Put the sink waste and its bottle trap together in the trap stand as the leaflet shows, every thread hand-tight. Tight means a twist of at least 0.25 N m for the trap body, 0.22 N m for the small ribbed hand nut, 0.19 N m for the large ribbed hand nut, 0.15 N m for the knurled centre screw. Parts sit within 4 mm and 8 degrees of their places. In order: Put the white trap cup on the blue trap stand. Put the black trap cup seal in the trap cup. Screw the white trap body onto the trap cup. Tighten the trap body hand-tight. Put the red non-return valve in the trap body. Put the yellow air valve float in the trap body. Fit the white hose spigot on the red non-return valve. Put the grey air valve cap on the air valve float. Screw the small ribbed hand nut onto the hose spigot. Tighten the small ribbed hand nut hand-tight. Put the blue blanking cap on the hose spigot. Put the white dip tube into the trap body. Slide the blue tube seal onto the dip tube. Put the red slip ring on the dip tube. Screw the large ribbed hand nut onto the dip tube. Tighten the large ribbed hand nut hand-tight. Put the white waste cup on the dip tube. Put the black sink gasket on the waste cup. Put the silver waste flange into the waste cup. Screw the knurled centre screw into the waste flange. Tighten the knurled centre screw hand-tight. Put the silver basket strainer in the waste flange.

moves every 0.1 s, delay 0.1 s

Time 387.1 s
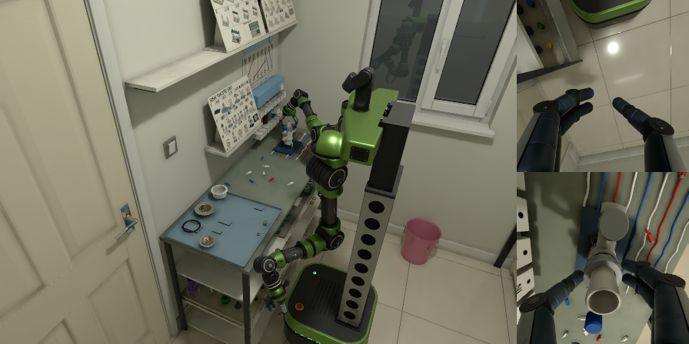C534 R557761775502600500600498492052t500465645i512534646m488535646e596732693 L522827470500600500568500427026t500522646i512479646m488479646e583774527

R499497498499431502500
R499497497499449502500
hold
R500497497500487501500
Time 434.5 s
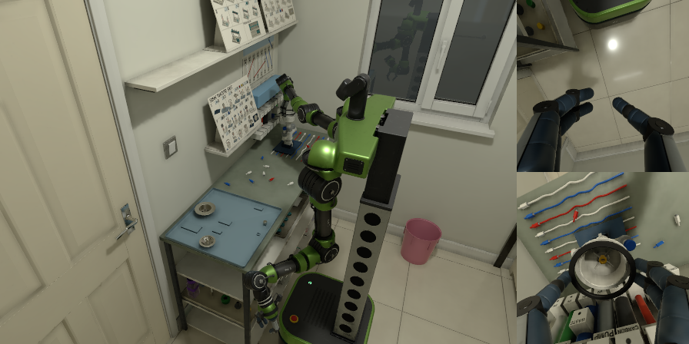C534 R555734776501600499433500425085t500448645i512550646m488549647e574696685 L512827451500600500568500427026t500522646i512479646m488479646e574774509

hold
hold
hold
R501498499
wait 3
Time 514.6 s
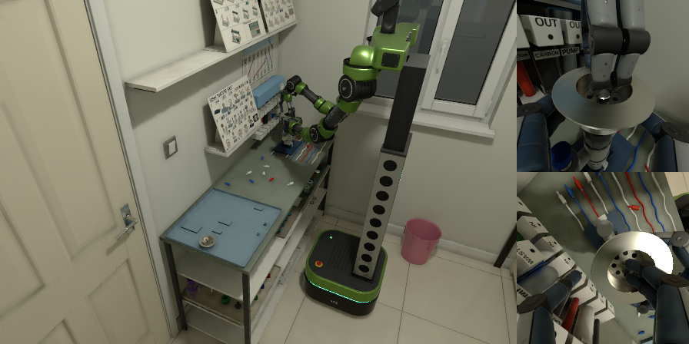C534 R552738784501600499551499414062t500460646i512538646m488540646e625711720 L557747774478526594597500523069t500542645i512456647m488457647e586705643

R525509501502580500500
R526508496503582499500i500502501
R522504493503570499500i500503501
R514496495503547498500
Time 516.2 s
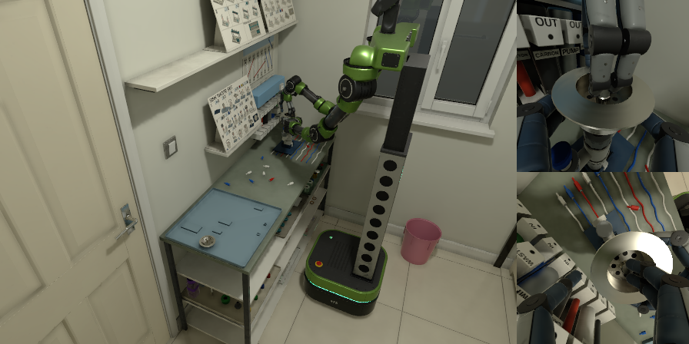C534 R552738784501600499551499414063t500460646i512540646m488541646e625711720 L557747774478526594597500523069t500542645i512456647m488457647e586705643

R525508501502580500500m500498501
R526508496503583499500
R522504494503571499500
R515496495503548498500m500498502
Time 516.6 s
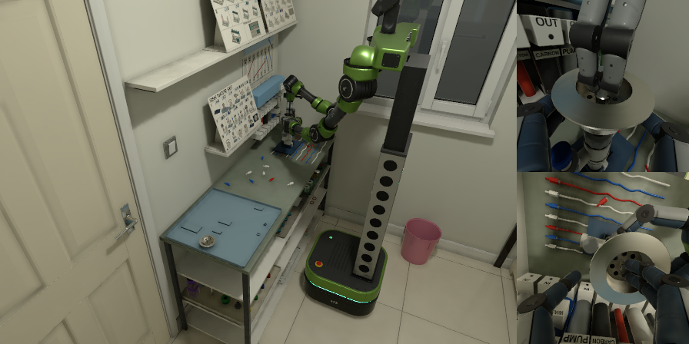C534 R559739784499600496474496403061t500460646i512538646m488539646e621709721 L557747774478526594597500523069t500542645i512455647m488457647e586705643

R504492499503512498500i500501502
R492493504503473499500
R483494505502444500500
R478496503501428500500i500500499m500500499
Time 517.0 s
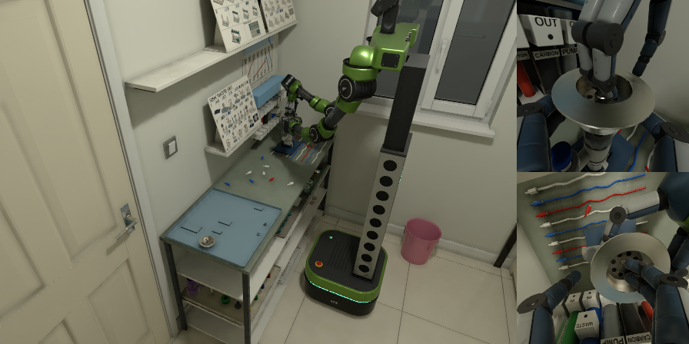C534 R561738784500600498449498414061t500460646i512539647m488538648e619708722 L557747775478526594597500523069t500542645i512456646m488457647e586705643

R476497499501422500500m500501499
R476498495501419501500
R479502494502431502500
R486510496502455502500
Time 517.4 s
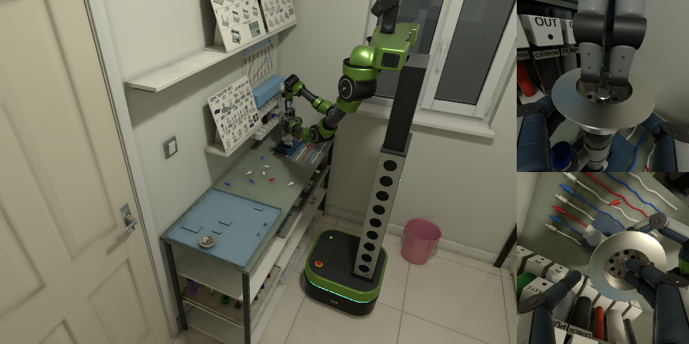C534 R554737784502600498526497404061t500460646i512539647m488538647e623710720 L557747775478526594597500523069t500542645i512456646m488457647e586705643

R497513499501491502500
R509511503500529501500
R519510505500557501500
R524509504501573500500
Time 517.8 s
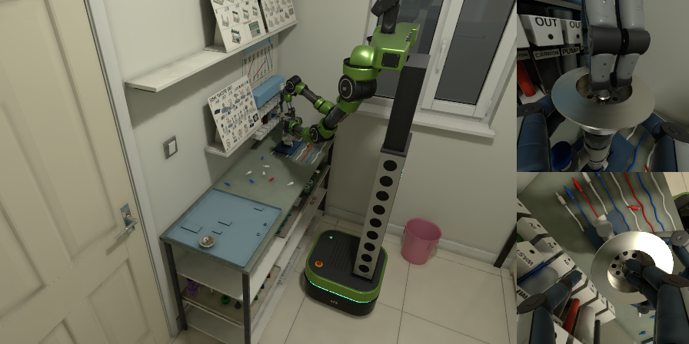C534 R552738784501600499551499414062t500460646i512539646m488540646e625711720 L557747774478526594597500523069t500542645i512456646m488457647e586705643

R526508501502580500500i500500501
R526508496503583499500
R522503494503571499500i500501502m500499502
R515496495504548498500i500502502
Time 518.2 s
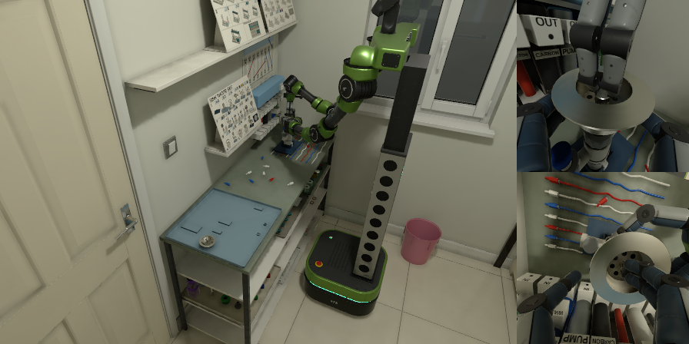C534 R559739784499600496474496403061t500460646i512537645m488539645e621709721 L557747774478526594597500523069t500542645i512456646m488457647e586705643

R504492499503512498500
R492493504502474499500i500502501
R483494505501445499500
R478496503501428500500
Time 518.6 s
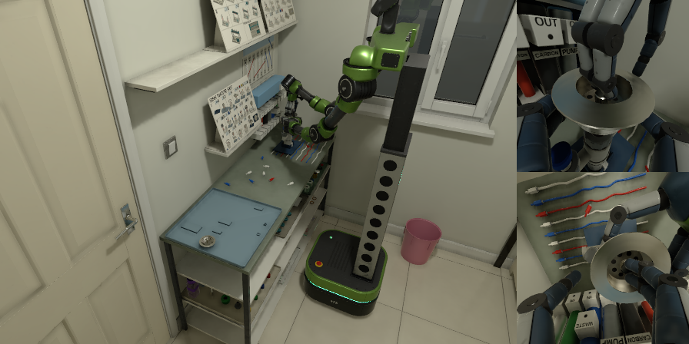C534 R561738784500600498449498414062t500460646i512539647m488539647e619708722 L557747775478526594597500523069t500542645i512456646m488457647e586705643

R476497499502421501500i500500499m500501499
R476498495502419502500
R479502494502432502500
R486510495502455502500
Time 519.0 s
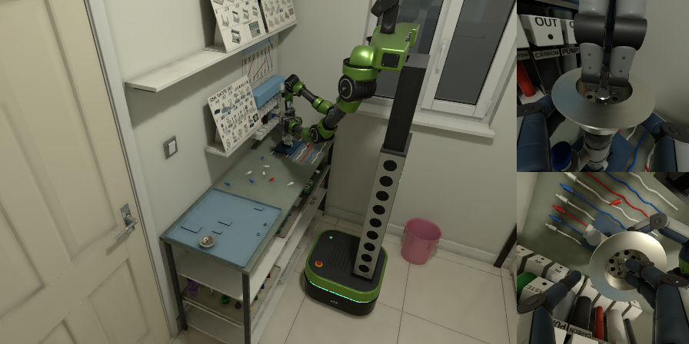C534 R554737784501600498527498404061t500460646i512539647m488539647e623710720 L557747775478526594597500523069t500542645i512456646m488457647e586705643

R497513499501491502500
R509511503500528501500
R519510505500557500500m500499501
R524509504500573500500i500499501m500498501
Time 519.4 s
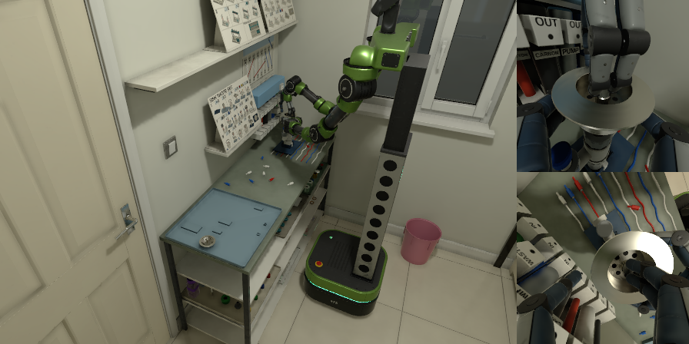C534 R552738784501600499551499414063t500460646i512540646m488541646e625711720 L557747774478526594597500523069t500542645i512456646m488457647e586705643

R526508501502581500500
R526508496503584499500
R522503494503571499500m500499502
R515496495504548498500i500502502m500499502
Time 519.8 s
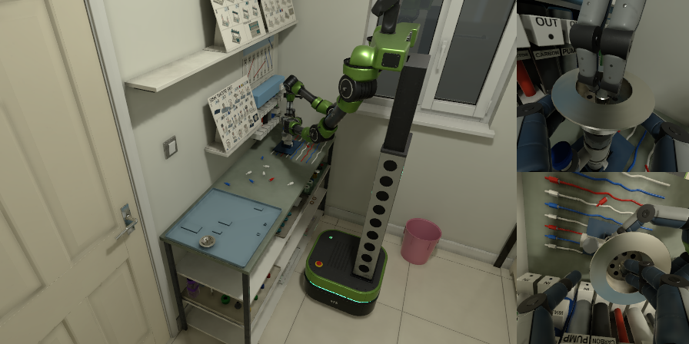C534 R559739784499600496474496403061t500460646i512537646m488539646e621709721 L557747774478526594597500523069t500542645i512455646m488457647e586705643

R504492499503512498500
R492491504502474499500i500502501
R483491505501444499500
R478492503501428500500m500500499
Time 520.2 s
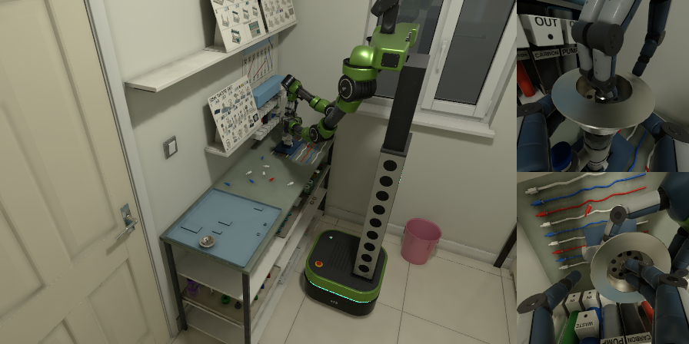C534 R561738784500600498449498414062t500460646i512539647m488539648e619708722 L557747775478526594597500523069t500542645i512456646m488457647e586705643

R477493499502421501500i500500499
R476494495502419501500
R479495494502432502500
R486496495502455502500
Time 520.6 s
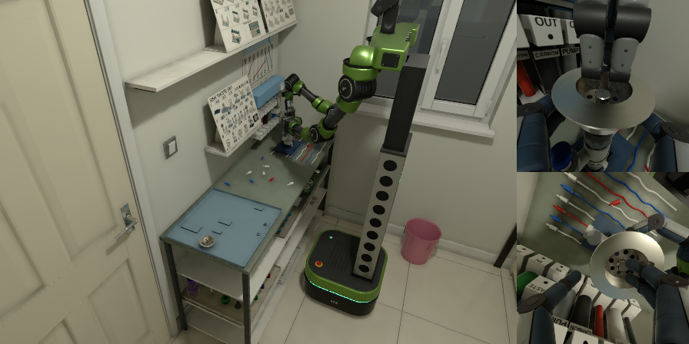C534 R554736784502600498527498404061t500460646i512539647m488539647e623710720 L557747775478526594597500523069t500542645i512456646m488457647e586705643

hold
hold
hold
hold
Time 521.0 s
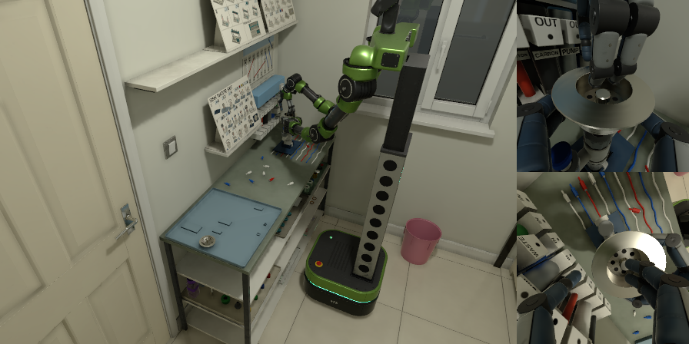C534 R551735783501600500561500421062t500460646i512539646m488539647e625711720 L557747775478526594597500523069t500542645i512456646m488457647e586705643

hold
R500504499
R500509499499500500500
R500515498
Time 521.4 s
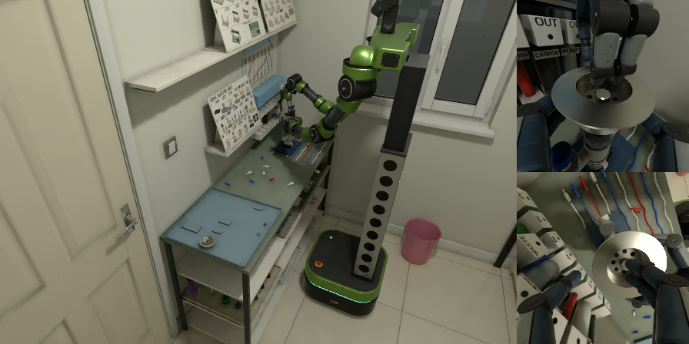C534 R550735783500600500562500421062t500460646i512539646m488539647e625711720 L557747775478526594597500523069t500542645i512456646m488457647e586705643

R501518499499504500500
R508514502500525500500
R516510504500549500500
R522509505501568500500i500499501
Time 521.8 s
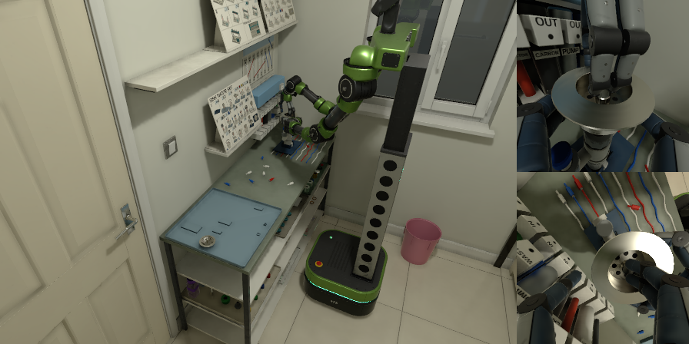C534 R551739784500600499552499414062t500460646i512539646m488540646e625711720 L557747774478526594597500523069t500542645i512456646m488457647e586705643

R525509503502578500500
R525508498502582500500i500502502
R524507494503580499500m500500502
R518500493503559498500i500503502
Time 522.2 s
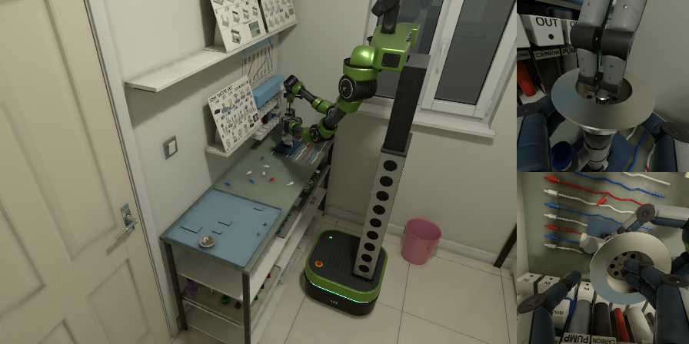C534 R559739784498600496474496404060t500460646i512537645m488538646e622709721 L557747774478526594597500523069t500542645i512455646m488457647e586705643

R509494496503531498500i500504502
R497493501503491498500i500504502
R487494505502457499500i500504501m500500501
R480495505502434500500
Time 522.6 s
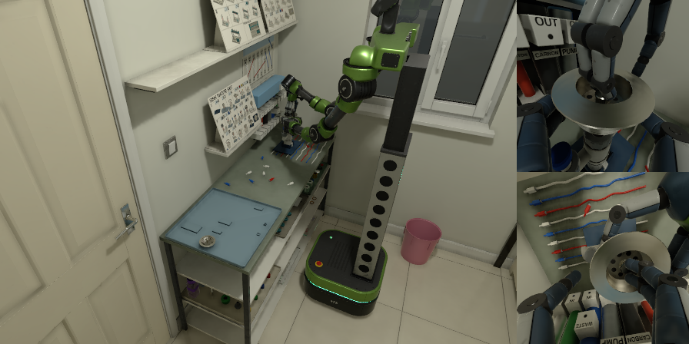C534 R561738784499600498449498414062t500460646i512540648m488539647e620708722 L557747775478526594597500523069t500542645i512455646m488457647e586705643

R477496502501424500500i500499499m500500499
R476497497501420501500
R477499494502423501500
R483506494502443502500
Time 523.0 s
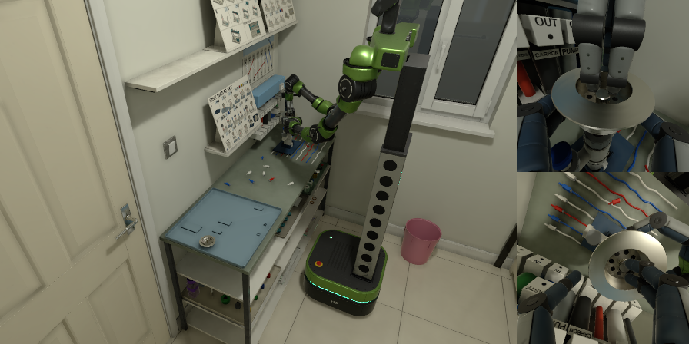C534 R554737784501600498526497404062t500460646i512539647m488539647e623710720 L557747775478526594597500523069t500542645i512455646m488457647e586705643

R491512497502470502500
R503512502501510502500
R514510505500544501500
R522510505500567501500
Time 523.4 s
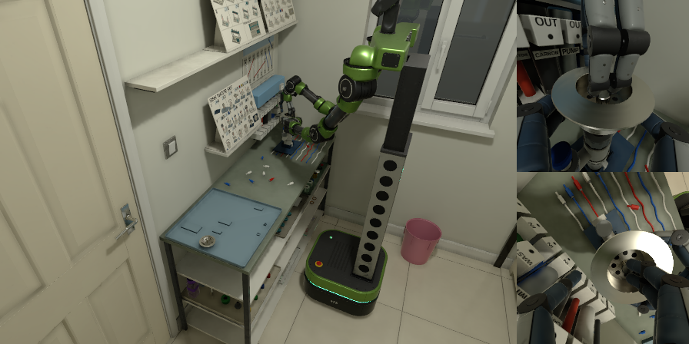C534 R551738784501600499551499414063t500460646i512540646m488541646e625711720 L557747774478526594597500523069t500542645i512455646m488457647e586705643

R525509503501578500500i500499501m500498501
R526508498502582500500m500498501
R525507494503579499500
R518500494504559498500m500498502
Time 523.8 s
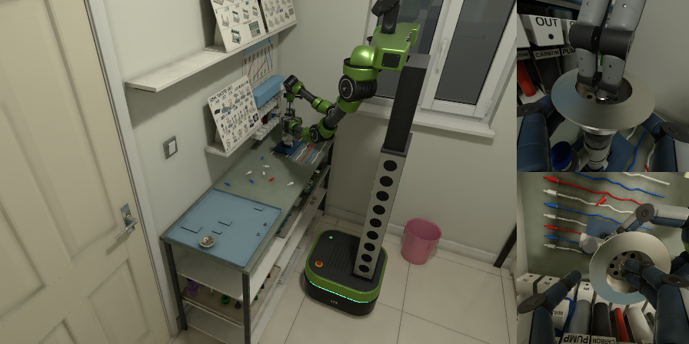C534 R559739784498600496474496404061t500460646i512538646m488539646e622709721 L557747774478526594597500523069t500542645i512455646m488457647e586705644

R510493497504531498500i500501502
R498493502503492498500i500501502
R488494505502458499500
R480495504501435499500i500500499m500499500
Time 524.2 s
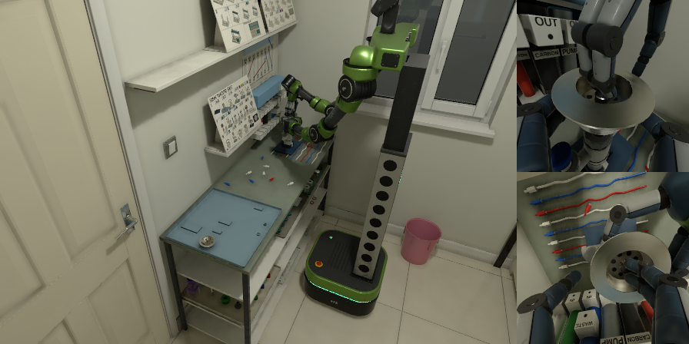C534 R561738784499600499449498414061t500460646i512539647m488538648e620708722 L557747775478526594597500523068t500542645i512455646m488457647e586705643

R477496502501424500500i500500499m500501499
R476497497501420501500
R476499494502422502500
R482506494502443502500
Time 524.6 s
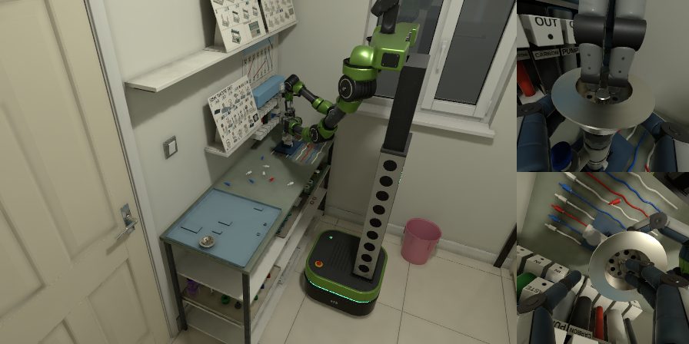C534 R554737784501600498526497404061t500460646i512539647m488539647e623710720 L557747775478526594597500523069t500542645i512455646m488457647e586705643

R491513497502471502500
R504512501501511501500
R515510504500544501500
R522510505500566501500
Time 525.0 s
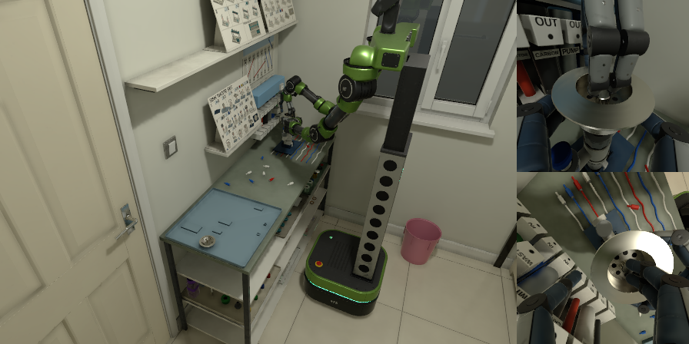C534 R551739783501600499551499414062t500460646i512539646m488540646e625711720 L557747774478526594597500523069t500542645i512455646m488457647e586705643

R525509503501577500500i500500501
R526508499502582500500m500499501
R525507494503580499500i500502502
R519500494504560498500m500499502
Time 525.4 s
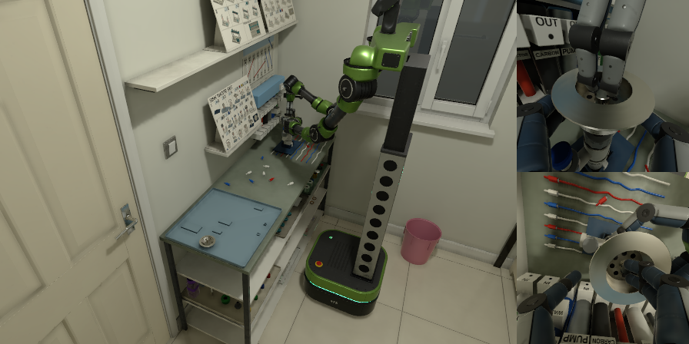C534 R559739784498600496474496403061t500460646i512537645m488539646e622709721 L557747774478526594597500523069t500542645i512455646m488457647e586705643

R510493496503532498500i500503502
R498493501503492498500
R487494505502458499500i500503501
R480495505501434500500i500501500m500499500
